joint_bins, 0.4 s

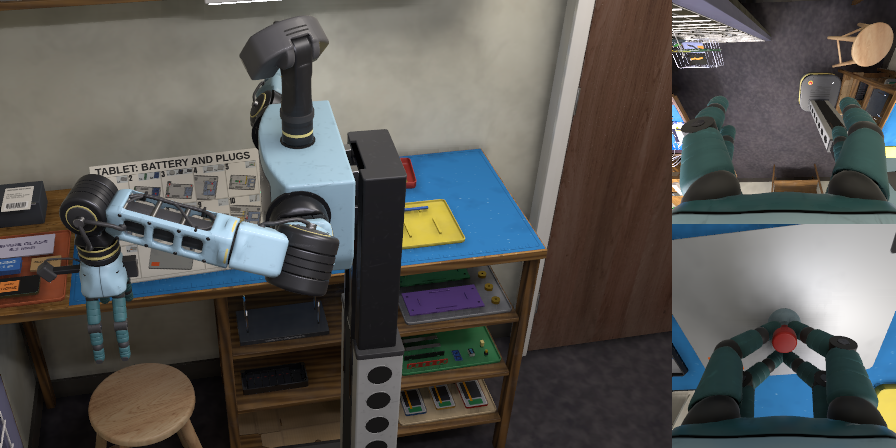R joints 36 112 -122 91 -19 18 -84, 14 -616 883, 0 0 -100, -100 -1 0, 4, tips 19 -10 130, 19 11 130, -19 4 130, -19 -6 130. L joints -1 121 21 96 123 -103 106, 387 408 1341, 0 0 -100, 0 -100 0, 112, tips 19 66 131, 19 -66 131, -19 -66 131, -19 66 131. Torso joints 840. Base. Camera 207 1409 2227, -13 -80 -59, -99 16 1

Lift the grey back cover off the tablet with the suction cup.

131 126 124 126 130 127 127 0 128 128 128 128 128 128 128 128 128 128 128 128 128 128 128 128 128 128 128 255 128 128 128 128 128 128 128 128 128 128 128 128 128 128 128 128
